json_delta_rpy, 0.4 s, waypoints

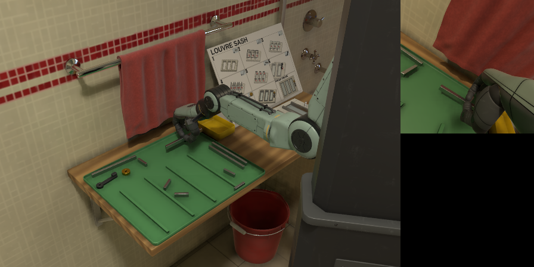R 463 471 33, 8 9 -99, 67 74 12, 0, tips 22 45 129, 25 67 131, 8 53 79, -13 50 71. Base. Camera -695 205 832, 82 15 -55, 18 -98 0

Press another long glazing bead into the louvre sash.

{"arm": {"position": {"x": 18.2, "y": -58.2, "z": 30.1}, "rotation": {"roll": -0.4, "pitch": 0.2, "yaw": -11.8}, "thumb": {"thumb_x": 0.5, "thumb_y": 4.5, "thumb_z": -2.3}, "index": {"index_x": 1.0, "index_y": -4.9, "index_z": -2.2}, "middle": {"middle_x": 0.0, "middle_y": 0.5, "middle_z": -2.3}, "ring": {"ring_x": 0.0, "ring_y": 0.7, "ring_z": -2.0}}}
